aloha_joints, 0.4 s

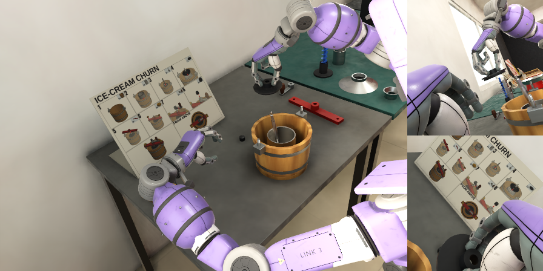R joints 138 19 -66 78 -106 92 -147, 616 -11 1020, -6 -3 -100, 91 40 -6, 22, tips 16 29 124, 24 66 125, 6 66 124, -10 43 56. L joints 90 52 -25 70 135 -81 -54, 579 250 942, 4 -74 -67, -36 61 -70, 37, tips 15 -21 124, 24 -72 125, 6 -72 125, -10 -40 66. Torso joints 245. Base. Camera -19 678 1557, 66 -44 -61, -64 -76 -14
[1.564, 0.909, -0.445, 1.214, 2.364, -1.406, -0.947, 0.38, 0.015, -0.021, 0.124, 0.024, -0.072, 0.125, 0.006, -0.072, 0.125, -0.010, -0.040, 0.066, 2.405, 0.329, -1.149, 1.358, -1.844, 1.601, -2.567, 0.23, 0.016, 0.029, 0.124, 0.024, 0.066, 0.125, 0.006, 0.066, 0.124, -0.010, 0.043, 0.056, 0.245, 0.000, 0.000, 0.000]

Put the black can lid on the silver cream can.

[1.564, 0.910, -0.445, 1.213, 2.364, -1.406, -0.947, 0.38, 0.015, -0.021, 0.124, 0.024, -0.072, 0.125, 0.007, -0.072, 0.125, -0.010, -0.040, 0.066, 2.419, 0.249, -1.141, 1.399, -1.773, 1.651, -2.555, 0.08, 0.018, 0.048, 0.118, 0.022, 0.055, 0.122, 0.006, 0.056, 0.121, -0.010, 0.043, 0.056, 0.245, 0.000, 0.000, 0.000]
